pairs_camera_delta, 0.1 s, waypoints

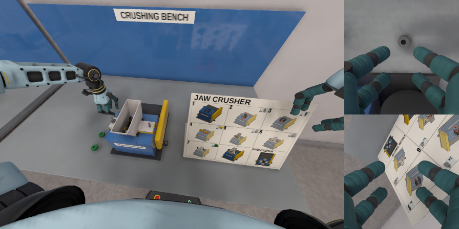R 355 4 291, 1 61 80, -42 -72 55, 36, tips 19 -26 131, 19 26 131, -19 26 131, -19 -26 131. L -324 -25 616, 0 61 79, 13 -78 61, 26, tips 19 21 131, 19 -21 131, -19 -21 131, -19 21 131. Camera 548, 0 -61 -80

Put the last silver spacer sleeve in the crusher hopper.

R: position x=+0 y=+0 z=+0 grip=+1 thumb thumb_x=+0 thumb_y=+0 thumb_z=+1 index index_x=+0 index_y=+0 index_z=+0 middle middle_x=+0 middle_y=+0 middle_z=+0 ring ring_x=+0 ring_y=+1 ring_z=+0 | L: position x=+6 y=+25 z=+36 rotation rx=+0.7 ry=+0.2 rz=+0.4 grip=-1 thumb thumb_x=+0 thumb_y=+0 thumb_z=+0 index index_x=+0 index_y=+0 index_z=+0 middle middle_x=+0 middle_y=+0 middle_z=+0 ring ring_x=+0 ring_y=-1 ring_z=+0
